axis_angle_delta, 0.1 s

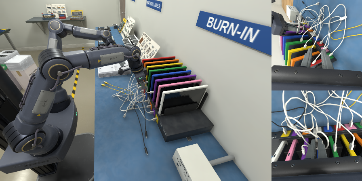R 622 -37 158, 31 -1 -95, 4 100 0, 6. L 538 189 199, 36 -70 -61, -28 55 -79, 24. Base. Camera 432 -585 607, 20 74 -64, 97 -24 1

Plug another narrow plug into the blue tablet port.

right position: 1.5 0.1 -0.1; rotation: 0.13 -0.14 0.98 1.8; gripper: 0.3
left position: 0.0 0.0 0.0
base: 0.0 0.0 0.0
